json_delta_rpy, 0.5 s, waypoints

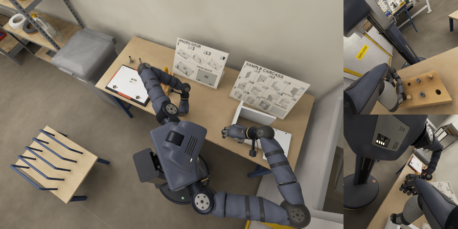R 347 -15 305, 0 0 -100, -68 73 0, 68, tips 15 5 124, 21 88 125, 4 88 125, -13 88 122, -28 90 109. L 189 361 40, -3 -4 -100, 56 83 -5, 0, tips 18 -36 104, 20 -50 106, 6 -43 66, -9 -40 59, -21 -39 53. Base. Camera 39 -175 1282, 5 41 -91, 92 -37 -11

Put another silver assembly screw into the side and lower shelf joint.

{"right": {"position": {"x": 0.2, "y": 0.3, "z": -0.1}, "thumb": {"thumb_x": 0.1, "thumb_y": 0.1, "thumb_z": 0.0}, "index": {"index_x": -0.2, "index_y": 0.6, "index_z": 0.3}, "middle": {"middle_x": 0.0, "middle_y": 0.1, "middle_z": 0.0}, "ring": {"ring_x": 0.0, "ring_y": 0.2, "ring_z": 0.0}, "little": {"little_x": 0.1, "little_y": 0.1, "little_z": 0.4}}, "left": {"position": {"x": 1.1, "y": 0.0, "z": 1.9}, "rotation": {"roll": -0.1, "pitch": 0.0, "yaw": -0.1}, "thumb": {"thumb_x": -0.1, "thumb_y": -2.4, "thumb_z": 1.1}, "index": {"index_x": 0.1, "index_y": 1.9, "index_z": 0.9}, "middle": {"middle_x": 0.0, "middle_y": -0.4, "middle_z": -0.2}, "ring": {"ring_x": -0.7, "ring_y": -1.7, "ring_z": -0.4}, "little": {"little_x": -0.4, "little_y": -1.9, "little_z": -1.1}}}
